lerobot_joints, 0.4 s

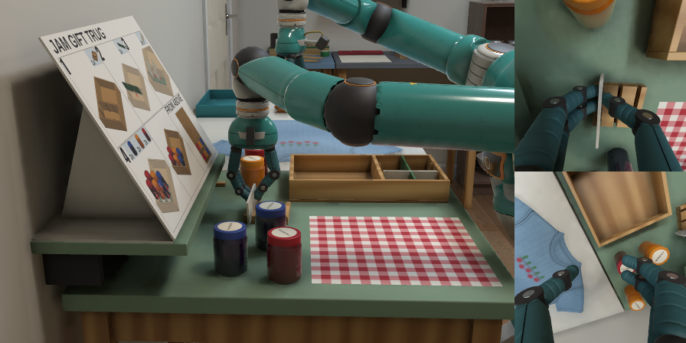R joints 126 78 -66 96 106 -107 -17, 523 -254 177, 0 0 -100, 38 93 0, 58, tips 0 -38 145, 12 37 146, -12 37 146. L joints 122 31 -70 67 -91 96 -121, 592 -19 38, 1 0 -100, -100 5 -1, 0, tips 0 8 145, 12 -7 146, -12 -7 146. Torso joints 306. Base. Camera 508 1115 427, 6 -95 -29, -100 -6 -1
{"right_j1.pos": 126.1, "right_j2.pos": 77.7, "right_j3.pos": -65.5, "right_j4.pos": 96.2, "right_j5.pos": 106.2, "right_j6.pos": -107.2, "right_j7.pos": -17.2, "right_grip.pos": 46, "right_thumb_x.pos": 0.0, "right_thumb_y.pos": -38.1, "right_thumb_z.pos": 145.3, "right_index_x.pos": 11.5, "right_index_y.pos": 36.8, "right_index_z.pos": 146.3, "right_middle_x.pos": -11.5, "right_middle_y.pos": 36.8, "right_middle_z.pos": 146.3, "left_j1.pos": 122.2, "left_j2.pos": 31.1, "left_j3.pos": -70.3, "left_j4.pos": 66.6, "left_j5.pos": -90.7, "left_j6.pos": 95.5, "left_j7.pos": -120.6, "left_grip.pos": 0, "left_thumb_x.pos": 0.0, "left_thumb_y.pos": 8.3, "left_thumb_z.pos": 144.9, "left_index_x.pos": 11.5, "left_index_y.pos": -7.2, "left_index_z.pos": 146.2, "left_middle_x.pos": -11.5, "left_middle_y.pos": -7.3, "left_middle_z.pos": 146.2, "t1.pos": 306.1, "forward.pos": 0.0, "left.pos": 0.0, "turn_left.pos": 0.0}

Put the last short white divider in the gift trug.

{"right_j1.pos": 126.1, "right_j2.pos": 77.7, "right_j3.pos": -65.5, "right_j4.pos": 96.2, "right_j5.pos": 106.2, "right_j6.pos": -107.2, "right_j7.pos": -17.2, "right_grip.pos": 46, "right_thumb_x.pos": 0.0, "right_thumb_y.pos": -38.4, "right_thumb_z.pos": 145.4, "right_index_x.pos": 11.5, "right_index_y.pos": 37.1, "right_index_z.pos": 146.3, "right_middle_x.pos": -11.5, "right_middle_y.pos": 37.1, "right_middle_z.pos": 146.3, "left_j1.pos": 122.5, "left_j2.pos": 31.1, "left_j3.pos": -70.1, "left_j4.pos": 66.5, "left_j5.pos": -90.5, "left_j6.pos": 95.8, "left_j7.pos": -120.7, "left_grip.pos": 0, "left_thumb_x.pos": 0.0, "left_thumb_y.pos": -19.0, "left_thumb_z.pos": 127.6, "left_index_x.pos": 11.5, "left_index_y.pos": 14.5, "left_index_z.pos": 134.5, "left_middle_x.pos": -11.5, "left_middle_y.pos": 14.4, "left_middle_z.pos": 134.5, "t1.pos": 306.1, "forward.pos": -0.2, "left.pos": 0.0, "turn_left.pos": 0.0}
